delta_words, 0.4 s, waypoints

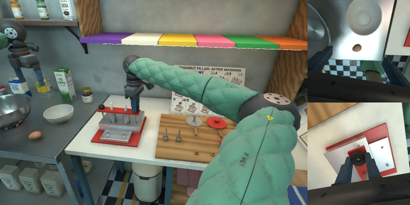R -84 403 667, 0 100 0, -29 0 -96, 28. L -555 281 689, 0 100 0, 95 0 -32, 110. Base. Camera 551, 0 49 87, 100 -1 0

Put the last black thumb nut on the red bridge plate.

R down 1 tipaway 0 open 11 L right 0
